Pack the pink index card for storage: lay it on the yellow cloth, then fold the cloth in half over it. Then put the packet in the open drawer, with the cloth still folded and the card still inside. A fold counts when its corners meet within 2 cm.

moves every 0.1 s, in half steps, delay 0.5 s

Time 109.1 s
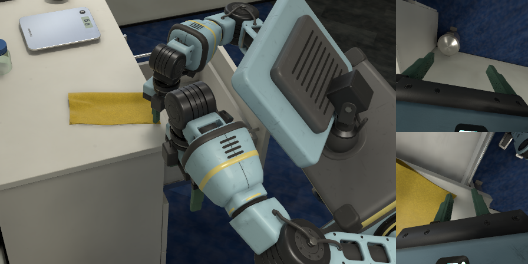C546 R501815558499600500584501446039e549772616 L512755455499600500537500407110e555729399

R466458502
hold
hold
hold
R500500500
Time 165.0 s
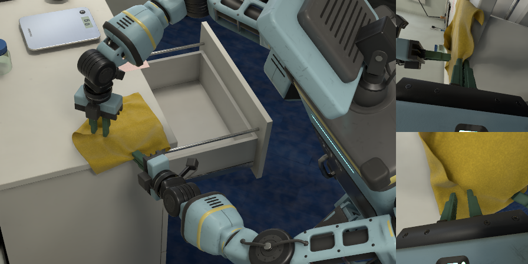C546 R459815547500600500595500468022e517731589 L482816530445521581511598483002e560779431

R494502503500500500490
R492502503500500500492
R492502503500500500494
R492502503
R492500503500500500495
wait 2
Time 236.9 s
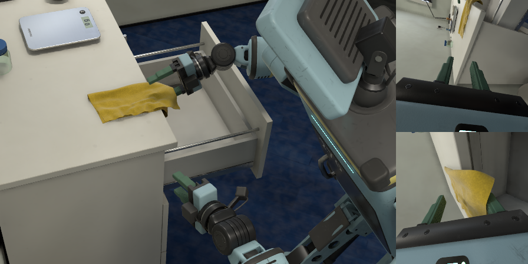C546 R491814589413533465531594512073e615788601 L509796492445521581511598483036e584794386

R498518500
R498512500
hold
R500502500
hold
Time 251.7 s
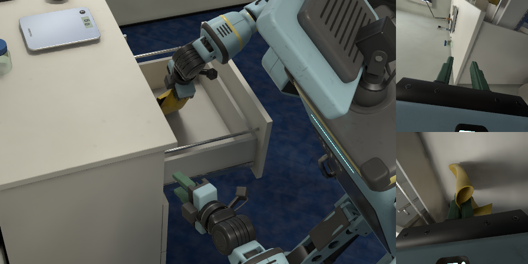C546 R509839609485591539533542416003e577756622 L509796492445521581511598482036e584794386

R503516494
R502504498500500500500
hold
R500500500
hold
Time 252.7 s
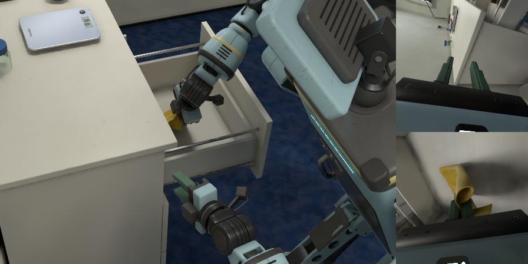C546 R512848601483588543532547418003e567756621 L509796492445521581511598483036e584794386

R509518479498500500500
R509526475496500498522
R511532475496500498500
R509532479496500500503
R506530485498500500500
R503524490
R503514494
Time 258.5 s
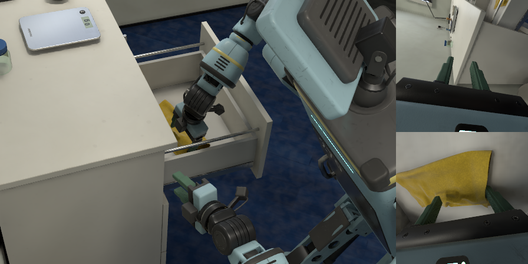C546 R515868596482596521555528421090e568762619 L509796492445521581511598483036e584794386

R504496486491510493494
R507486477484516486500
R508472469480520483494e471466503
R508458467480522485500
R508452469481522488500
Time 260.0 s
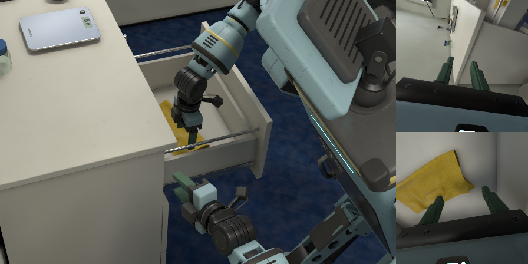C546 R517855586500600502536502407080e565752621 L509796492445521581511598483036e584794386

R467510558503484504500e490492499
R456514577503480506500e484488498
R451516587503476506500
R451518585501476506500
R454516575501480506500
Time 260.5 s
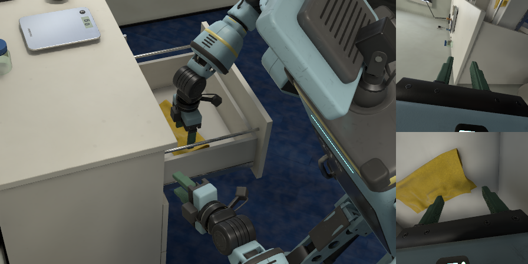C546 R515856589499600502539502408080e565752621 L509796492445521581511598483036e584794386

R459514570501484506500e483510492
R461514570499486506500e519552496
R461520572497484508500e529578492
R468522565497484506500
R474516547500488504500
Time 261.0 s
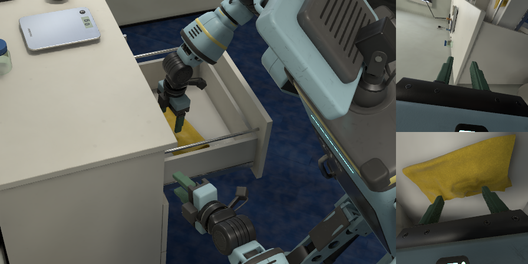C546 R503860610493600503557506418080e558749619 L509796492445521581511598482036e584794386

R484510528500492504500
hold
R498500504
R498500502502500500500
R500500500
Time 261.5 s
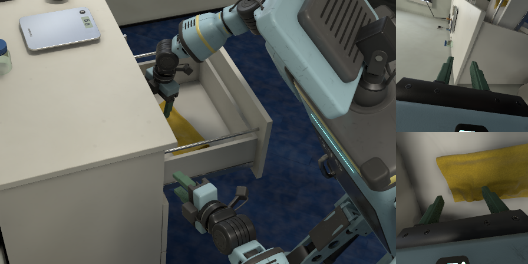C546 R493865627488599499567508426080e561764617 L508796492445521581511598482036e584794386

hold
hold
R506498487500504500503
R512496471500506498512
R523494448500512498500
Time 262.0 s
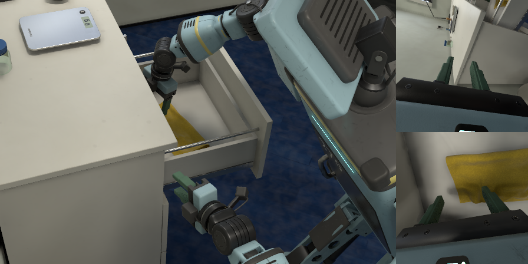C546 R492865628487599499568509427080e561766616 L509796492445521581511598483036e584794386

R531492429500516498508
R537494416499518496500
R535498414499518496505
R532506419498516498500
R531510425498514498503
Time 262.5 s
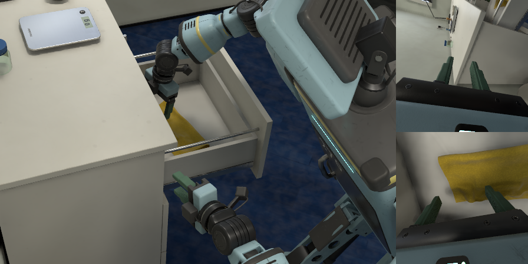C546 R495865622487599500564508424092e561761618 L509796492445521581511598483036e584794386

R529514431498512498500
R522514436500510498500
R516510452500506498500
R510506469500504498500
R506504487
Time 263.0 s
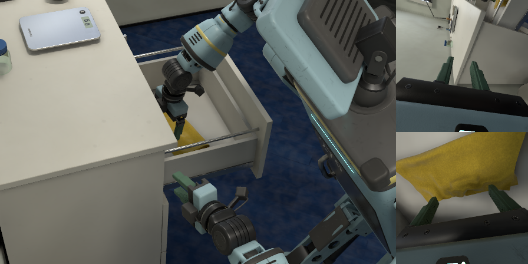C546 R504865603490599502553507416108e561755619 L509796492445521581511598483036e584794386

hold
hold
R500500500
hold
R500504500
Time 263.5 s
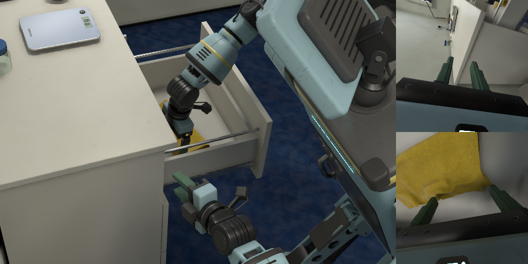C546 R508867590491600503547506412108e564762618 L509796492445521581511598483036e584794386

R502512502
R501518504
R501520504
R501518504
R500514500
R500508500
hold
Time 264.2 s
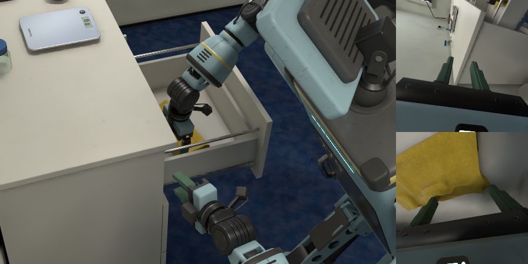C546 R509869590492600502547506412108e564765617 L509796492445521581511598482036e584794386

hold
hold
hold
R502502498502500500494
R505502495502500500490
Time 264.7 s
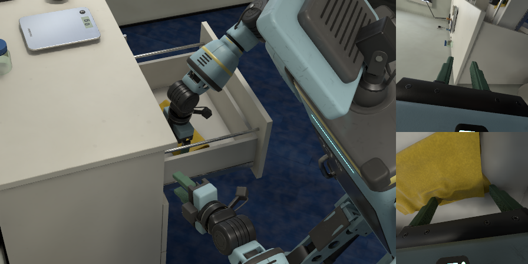C546 R509872590492600502547506412108e565767617 L509796492445521581511598483036e584794386

R505502493500500502493
R505502493500500502490
R503502494
R503502494
hold
hold
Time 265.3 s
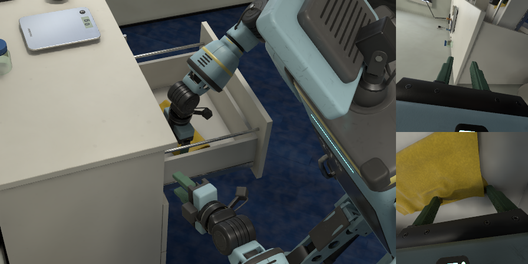C546 R509872589491600502547506412095e565767617 L509796492445521581511598483036e584794386

hold
R502502496500500500493
R505502493500500500490
R505502493502500500490
R505502495502500500496
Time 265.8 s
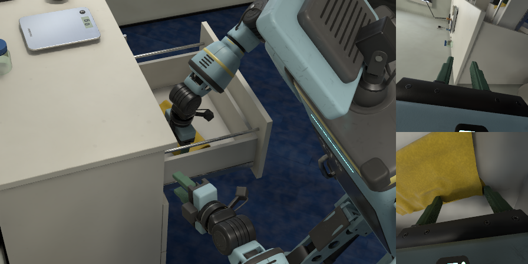C546 R510872588491600502547506412088e566768617 L509796492445521581511598483036e584794386

hold
R502502498
hold
hold
R500494500
R500482500500500500508
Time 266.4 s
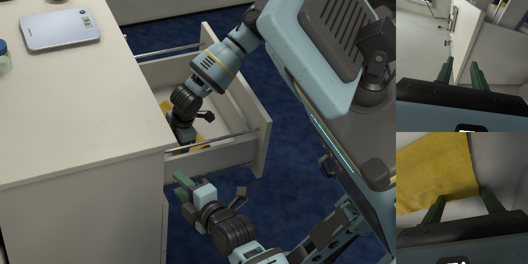C546 R511872587491600502547506412074e566768617 L509796492445521581511598483036e584794386

R500464504500500498500
R503448508500500498511
R505446511500500498500
R505454509499500496500e485440510
R501474504
hold
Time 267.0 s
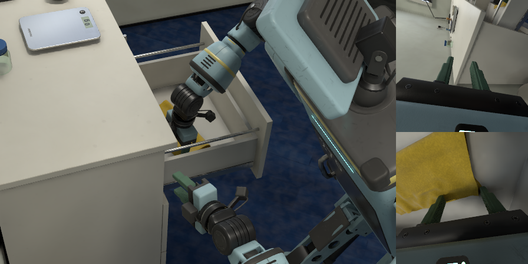C546 R511869587491600502547506412082e565764618 L509796492445521581511598483036e584794386

R498498500
hold
hold
R504486502502500500500
R505468507504502500500
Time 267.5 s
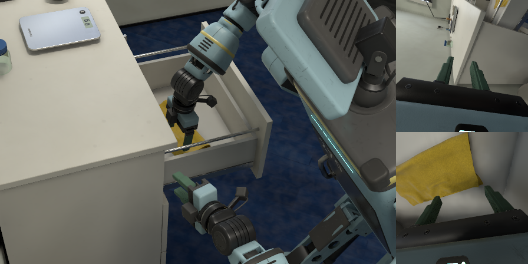C546 R512859589493600502547505412090e562752620 L509796492445521581511598483036e584794386

R509440511506504501500e571522511
R508416517506504501500
R507400523510506501500
R503396525512506501500
R499392524512506501500
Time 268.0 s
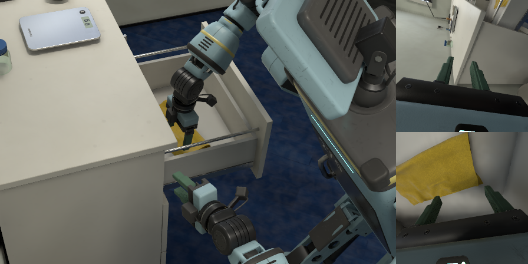C546 R512856589493600503547506412090e565752621 L508796492445521581511598483036e584794386

R497390522512506501500
R495392522514504502500
R496400520514504502500e504488502
R496424516510504501500
R497452510506502501500
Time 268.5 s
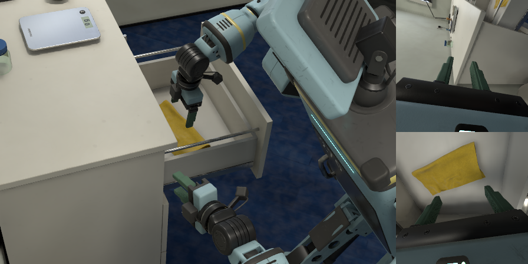C546 R513832595492599511543514411090e583754623 L509796492445521581511598483036e584794386

R498478504
hold
hold
hold
hold
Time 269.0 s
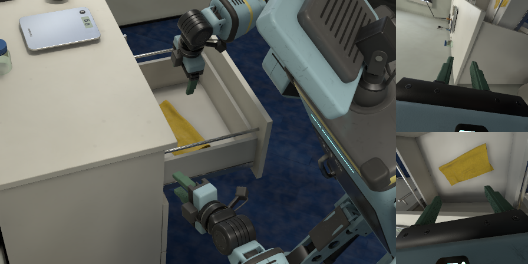C546 R512807600491597522539524411090e586753623 L509796492445521581511598483036e584793386

hold
hold
hold
hold
hold
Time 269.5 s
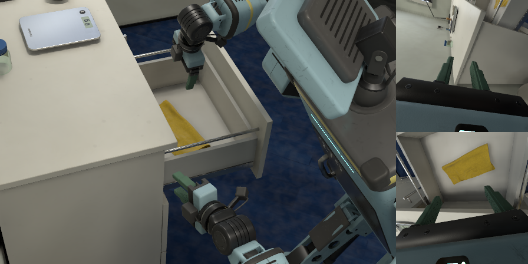C546 R512806600491597522539524411090e585753623 L509796492445521581511598483036e584794386

hold
hold
hold
hold
hold
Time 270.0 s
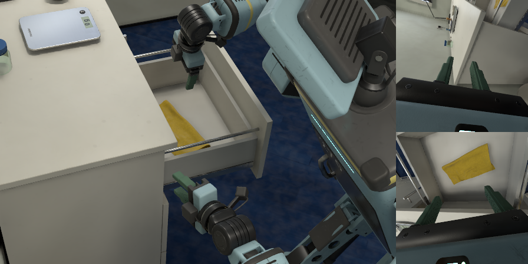C546 R512806600491597522539524411090e585753623 L509796492445521581511598483036e584794386

done
